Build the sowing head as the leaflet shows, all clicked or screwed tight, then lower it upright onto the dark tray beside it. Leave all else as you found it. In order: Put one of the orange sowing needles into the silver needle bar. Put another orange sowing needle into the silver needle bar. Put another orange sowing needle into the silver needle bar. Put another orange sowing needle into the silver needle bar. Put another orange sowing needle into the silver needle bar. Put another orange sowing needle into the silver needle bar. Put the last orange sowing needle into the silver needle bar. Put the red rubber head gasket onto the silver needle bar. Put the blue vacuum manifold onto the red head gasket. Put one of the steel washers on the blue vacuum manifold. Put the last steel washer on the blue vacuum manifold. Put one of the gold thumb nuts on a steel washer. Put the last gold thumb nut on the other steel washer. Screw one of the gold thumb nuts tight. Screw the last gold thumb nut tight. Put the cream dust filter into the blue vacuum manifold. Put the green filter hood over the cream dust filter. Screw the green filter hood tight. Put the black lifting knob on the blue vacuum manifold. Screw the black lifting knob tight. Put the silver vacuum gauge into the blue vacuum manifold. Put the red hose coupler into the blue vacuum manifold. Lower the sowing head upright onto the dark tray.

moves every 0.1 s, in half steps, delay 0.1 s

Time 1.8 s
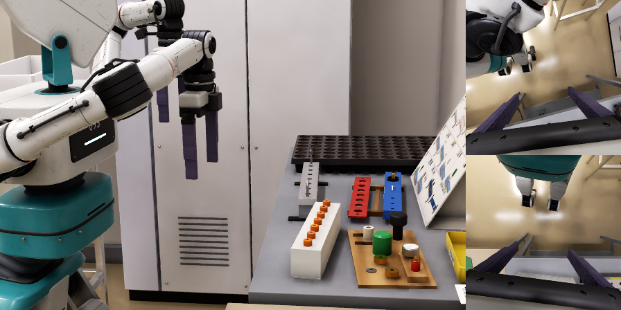C515 R482607627500600500528500596128e452551559 L461591697500600500528500596128e415537754

hold
B499500504
B497500513
B494500525
R499500502 B491500538
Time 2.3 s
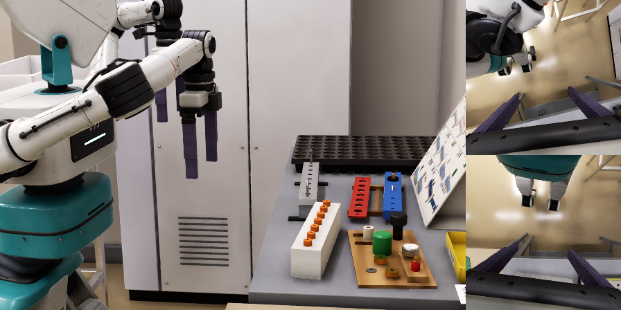C515 R481607631500600500525500597128e454551562 L458591700500600500524500597128e409537756

B488499549
R499500502 L499500502 B485499558
L497500501 B484499566
B483499571
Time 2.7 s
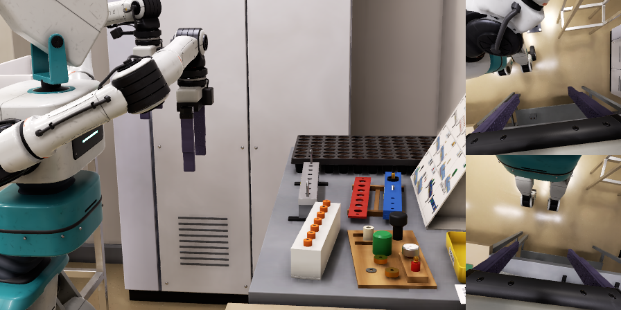C515 R474607649500600500507500600128e460551576 L440591712500600500507500600128e382537759

R499500502 B482499574
B482499575
B482499574
B483499570
